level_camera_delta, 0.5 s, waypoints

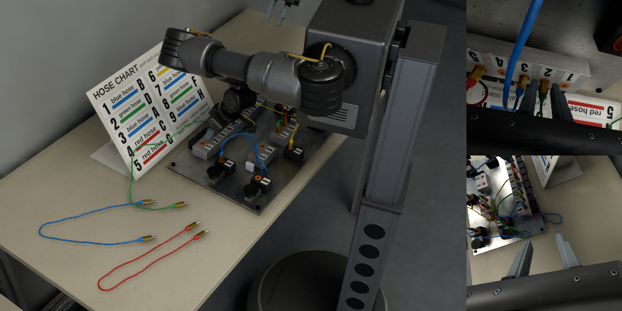R 150 988 1795, -38 82 -44, -75 0 66, 40. L -54 1165 1399, -41 87 29, -57 0 -82, 22. Base. Camera 1232, 1 67 74, 100 -1 0

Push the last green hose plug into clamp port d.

R500500500 L520380487500500500500 B500500500
